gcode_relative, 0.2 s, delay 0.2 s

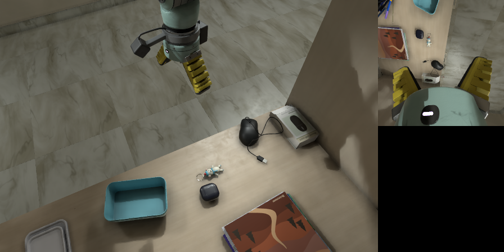R 279 -305 366, -6 -4 -100, -28 96 -2, 87. Camera 145 -676 747, 20 53 -83, 91 -41 -4

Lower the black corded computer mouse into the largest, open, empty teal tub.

G91 G1 X49.1 Y-1.6 Z3.9 A-0.7 B1.5 C8.1 S87.0
